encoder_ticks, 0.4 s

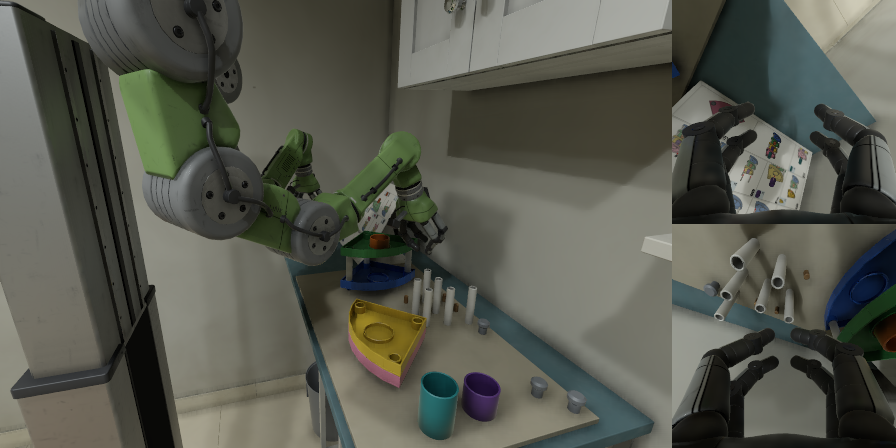R joints -35 7 41 67 138 110 61, 565 100 187, 41 14 -90, -44 90 -6, 16, tips 18 -17 145, 18 15 144, -18 15 144, -18 -15 144. L joints 51 -5 36 93 124 145 23, 357 528 167, 16 14 -98, -66 75 0, 66, tips 18 41 147, 18 -41 147, -18 -41 147, -18 41 147. Torso joints 845. Base. Camera 147 -586 478, 25 92 -29, 96 -26 0
1655,2128,2516,2807,3616,3295,2742,16,18,-17,145,18,15,144,-18,15,144,-18,-15,144,2631,1991,2454,3102,3464,3699,2314,66,18,41,147,18,-41,147,-18,-41,147,-18,41,147,845,0,0,2048

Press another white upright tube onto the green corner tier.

1745,2027,2458,2932,3705,3098,2876,29,18,-23,147,18,23,147,-18,22,147,-18,-22,147,2631,1992,2453,3101,3465,3698,2315,66,19,41,147,18,-41,147,-18,-41,147,-18,41,147,845,0,0,2048
